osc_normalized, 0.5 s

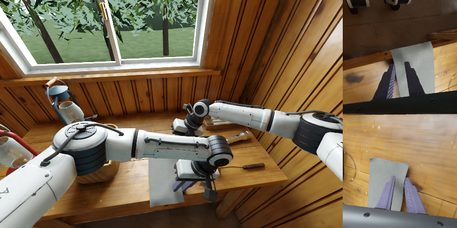R 522 -68 28, -1 43 -90, 1 -90 -43, 24. L 351 -69 28, 7 33 -94, 0 95 33, 25. Camera 154 -11 559, 76 -10 -64, -13 -99 0

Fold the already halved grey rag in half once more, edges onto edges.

[-0.041, -0.296, 0.346, -0.179, 0.086, -0.247, 0.22, -0.019, -0.052, 0.324, -0.331, -0.050, -0.325, 0.22]
